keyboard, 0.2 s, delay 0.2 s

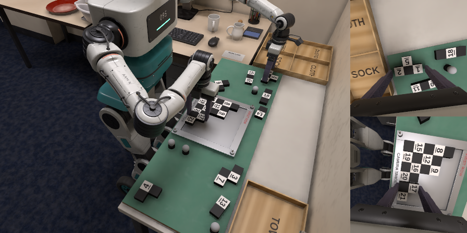R 89 732 716, 0 100 0, 89 0 -46, 67. L 457 742 1016, 0 100 0, -51 0 -86, 112. Base. Camera 788, 0 72 69, 100 1 0

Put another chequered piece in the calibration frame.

R> f5 w1 x6
